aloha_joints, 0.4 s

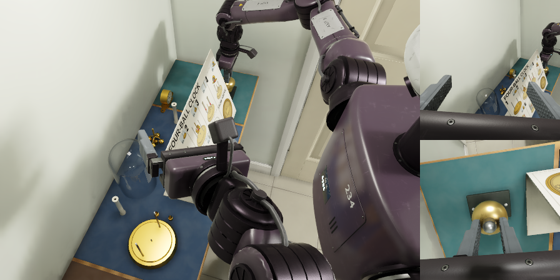R joints 13 87 -41 62 -63 10 84, 304 -679 98, 0 1 -100, 31 95 1, 27. L joints 86 44 -41 132 -64 -3 -77, 401 -47 592, 42 -83 -36, -90 -34 -27, 110. Torso joints 850. Base. Camera 347 255 1017, 2 -57 -82, -100 -3 0
[1.501, 0.760, -0.721, 2.311, -1.123, -0.052, -1.345, 1.00, 0.227, 1.520, -0.719, 1.084, -1.108, 0.182, 1.463, 0.24, 0.850, 0.000, 0.000, 0.000]

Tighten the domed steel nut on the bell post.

[1.501, 0.760, -0.721, 2.311, -1.123, -0.052, -1.345, 1.00, 0.264, 1.522, -0.757, 1.090, -1.107, 0.175, 0.597, 0.24, 0.850, 0.000, 0.000, 0.000]
